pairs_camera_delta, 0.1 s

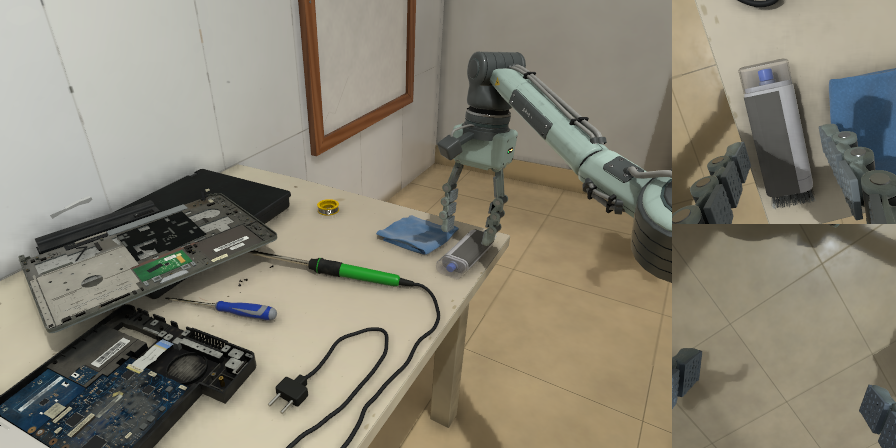R 700 -212 837, 5 86 50, -98 13 -12, 116. L 215 4 779, -4 90 42, -77 -30 56, 58. Camera 465, -5 -86 -50

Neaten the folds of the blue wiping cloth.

R: position x=+0 y=+0 z=+0 | L: position x=-12 y=-14 z=+6 rotation rx=+1.7 ry=-7.3 rz=-4.5 grip=-24
